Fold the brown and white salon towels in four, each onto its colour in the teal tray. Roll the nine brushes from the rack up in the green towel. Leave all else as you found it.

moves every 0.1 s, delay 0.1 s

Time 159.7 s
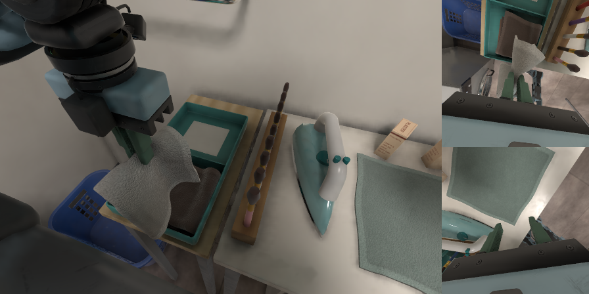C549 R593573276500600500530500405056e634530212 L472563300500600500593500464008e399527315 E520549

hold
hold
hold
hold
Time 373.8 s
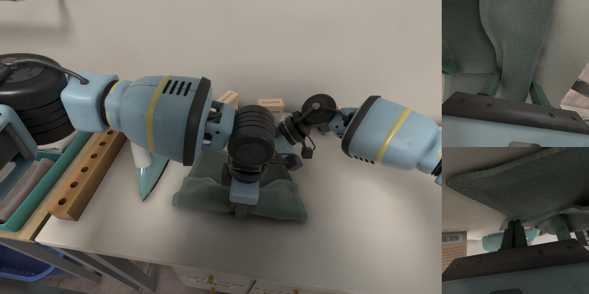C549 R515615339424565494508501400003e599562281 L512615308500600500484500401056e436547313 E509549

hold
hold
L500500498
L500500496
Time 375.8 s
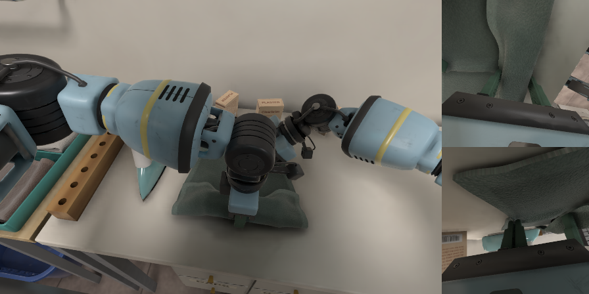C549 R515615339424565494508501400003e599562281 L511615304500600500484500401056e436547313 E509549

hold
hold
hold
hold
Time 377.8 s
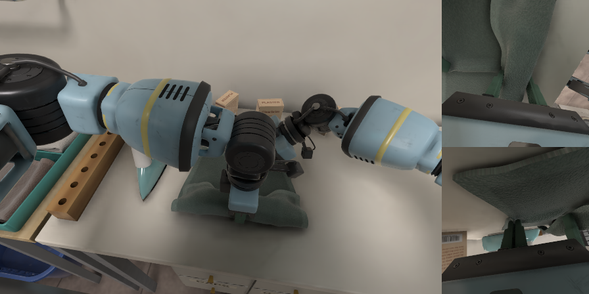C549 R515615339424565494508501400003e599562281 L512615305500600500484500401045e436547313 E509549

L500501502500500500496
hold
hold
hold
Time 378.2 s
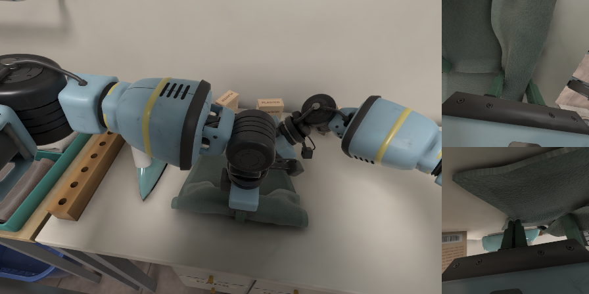C549 R515615339424565494508501400003e599562281 L512615305500600500484500401041e436547313 E509549

R501503500499500499490
R502499500
R503497500
R505496499
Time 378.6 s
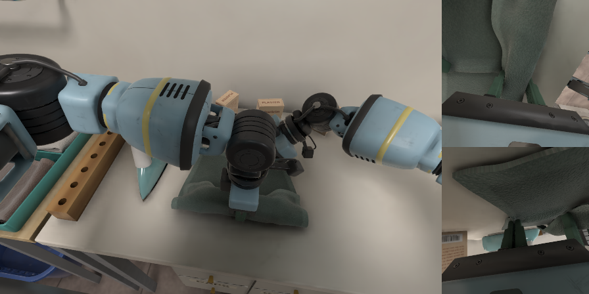C549 R515614339425566494508500400002e599562280 L512615305500600500484500401041e436547313 E509549

R508496499
R509497499
R511498499
R513498498
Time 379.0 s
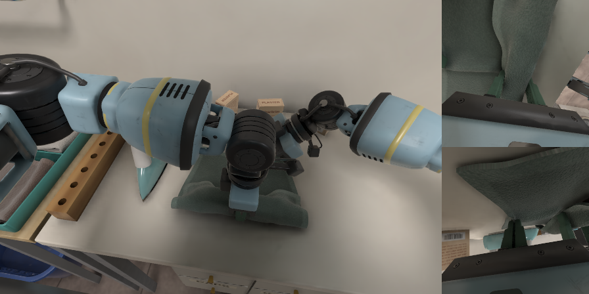C549 R518613339425566494508500400002e601561279 L512615305500600500484500401041e436547313 E509549

R514498497
R512498497500499500515
R511498498500499500508
R509498498500500500513
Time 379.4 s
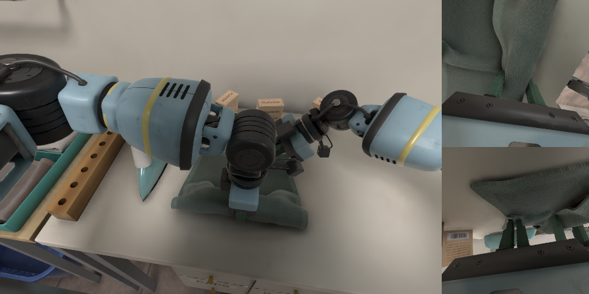C549 R524612337425566494509500400014e605560277 L512615305500600500484500401041e436547313 E509549

R508497498
R508496497500500500511
R507496496
R506497496
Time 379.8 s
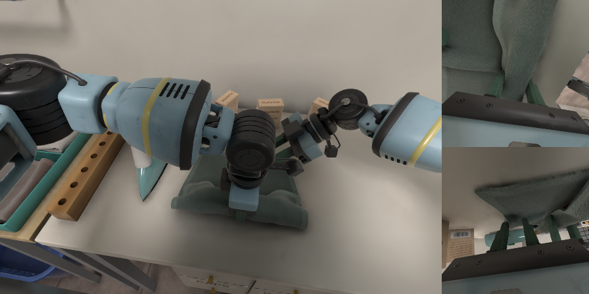C549 R527610336425566494509500400030e608560275 L512615305500600500484500401041e436547313 E509549

R503498498
hold
hold
hold
R505504497
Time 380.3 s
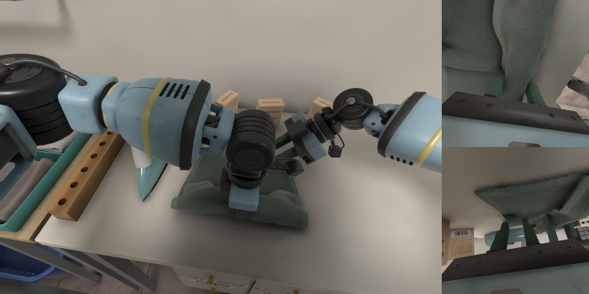C549 R529609335425566494509500400030e609559274 L512615305500600500484500401041e436547313 E509549

R511507494
R514508493
R512508494
R508508497
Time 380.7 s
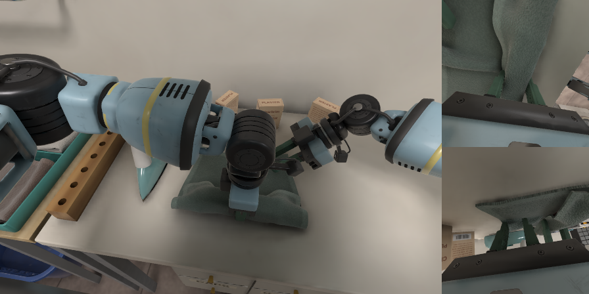C549 R533612333425566494509500400030e612560272 L512615305500600500484500401041e436547313 E509549

R503507499
R501506500
R501506500
R503504498500502500500e505497497
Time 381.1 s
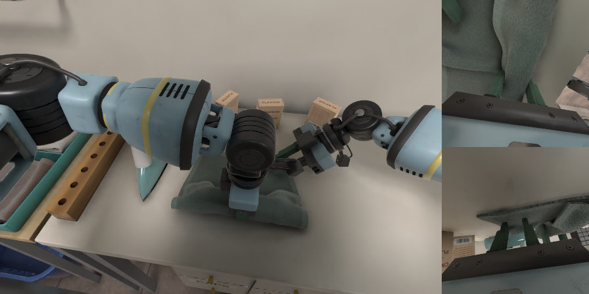C549 R535615332425566494509500400030e613562271 L512615305500600500484500401041e436547313 E509549

R505502496500505500500
R507501496500506500500
R506501496500505500500
R506501495500505500500
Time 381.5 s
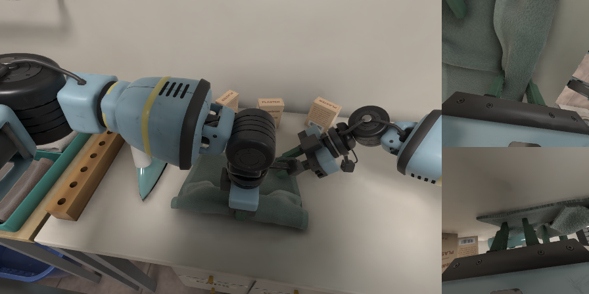C549 R537615331425566499502501400030e616560268 L512615305500600500484500401041e436547313 E509549

R506501495500506500500
R506501496500506500500
R506501496500505499500
R506501496499505499500
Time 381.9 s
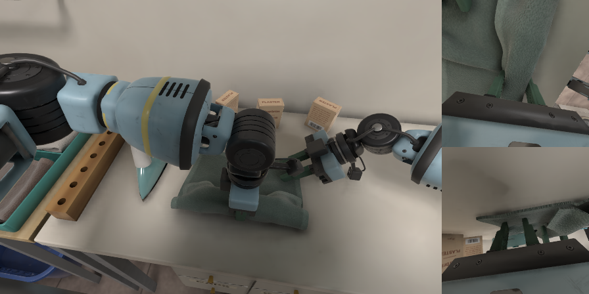C549 R539615329425566505494501400030e621560264 L512615305500600500484500401041e436547313 E509549

R506501496499505500500
R507501496500506500500
R506500496500505500500
R505496496500503500500
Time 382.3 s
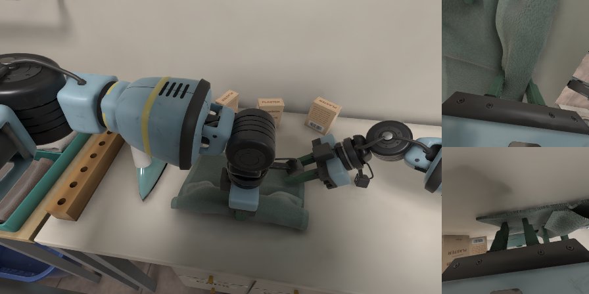C549 R542615327426566511485500401030e624558260 L512615305500600500484500401041e436547313 E509549

R503492497
R503490498
R503490498
R503490497
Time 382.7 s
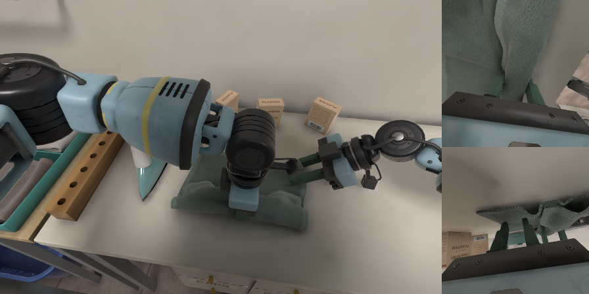C549 R543612325426566513484500401030e626557257 L512615305500600500484500401041e436546313 E509549

R502490497
R501493499
hold
R500500500
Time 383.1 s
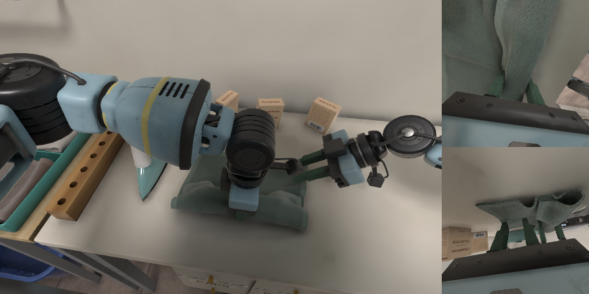C549 R544608325426566513484500401030e628555256 L512615305500600500484500401041e436547313 E509549

hold
R500500500500500500504 L500501500
R502497498501500499500 L500499500496500501500
R503494496503500499508 L500497500492500501500
R503493494503500499500 L500496500490500501500
R503493493503500498504 L500494500490500502500
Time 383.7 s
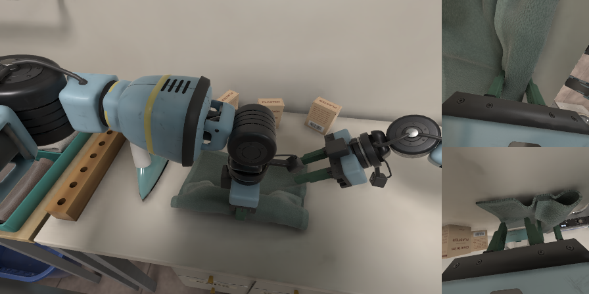C549 R545607324426566514484503401038e629554255 L512614305499600494484494402041e436547312 E509549

R502493493503500498500 L501494500490500502500
R501494493503500499503 L501496500490500501500
R500495492503500499500 L500496500490500501500
R499496492503500498504 L500496500491500502500e505500500
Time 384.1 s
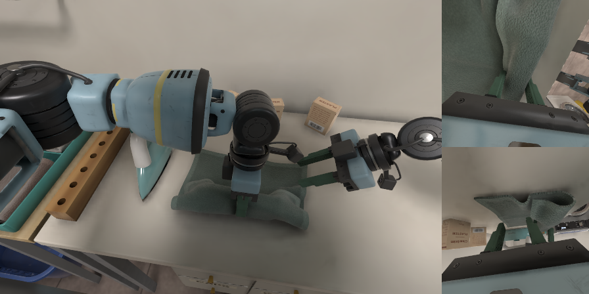C549 R545604321428567517484507402045e631552251 L512612305497598479484479404039e437549312 E509549

R499496491504500498500 L500496499490500502500
R498496490506500498503e505491492 L500496500490500502500
R496495490506501497500 L500497500490500502500
R495495489506501497504 L500497500490500501500
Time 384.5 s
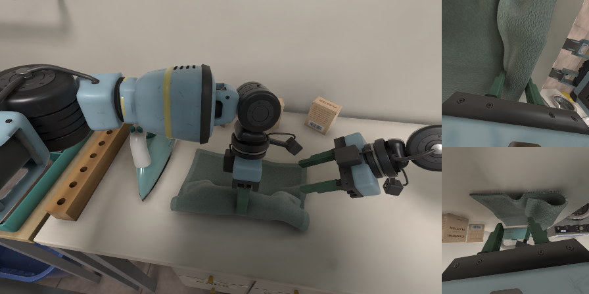C549 R545602317430568522484515402052e633549248 L512610305494593465485464408039e439550312 E509549

R494497487506500497500 L500498499489500501500
R494497487506500497503 L500497500489500502500
R494497488506500498500 L500497500489500502500
R494497488506500498503 L500497500490500502500
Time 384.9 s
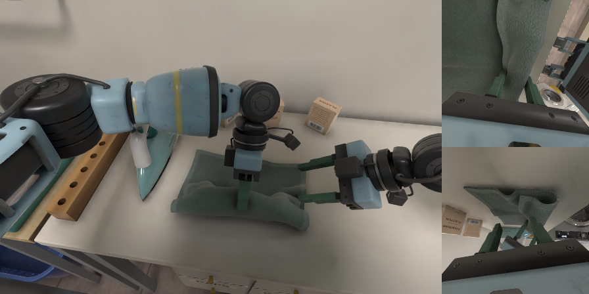C549 R542601312434569529484524404059e635546245 L512609305492586450486450415039e443554312 E509549

R494498490506501497500 L500498500490500502500
R494499491506501497500 L500498500490500502500
R495500493505500497500 L500499500490500501500
R495501494504500498504 L500499500491500501500
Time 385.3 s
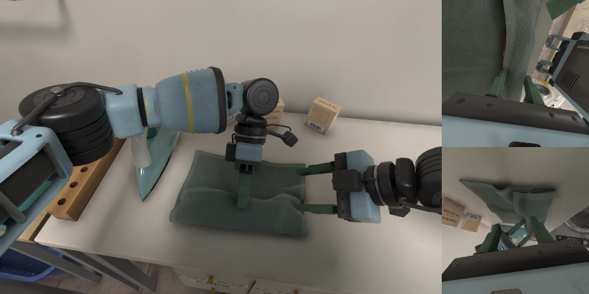C549 R540600307437569536484534407062e636545243 L512608305489577438488437424038e447557311 E509549

R495501494504501498500 L500500500492500501500
R495500494504501498500 L500500500492500501500
R496500495503500498500 L500501501491500502500
R495500496503500499504 L500501501491500502500
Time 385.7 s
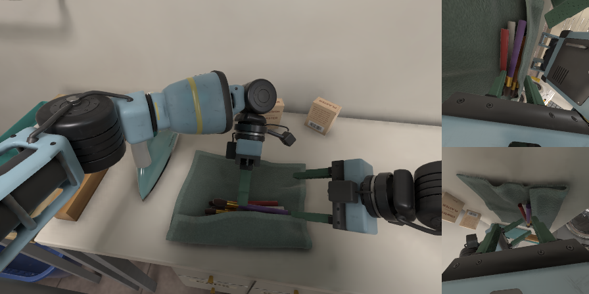C549 R538600305439568540485540410066e636546243 L512608305488568428489427433038e450560310 E509549

R495500497504501499500 L500501501492500501500
R495500497504501498500e499501503 L500501500492500501500e512503497
R495501497504500498500 L500502500491500502500e515500497
R496501498504500498500 L500502501492500502500e516497497
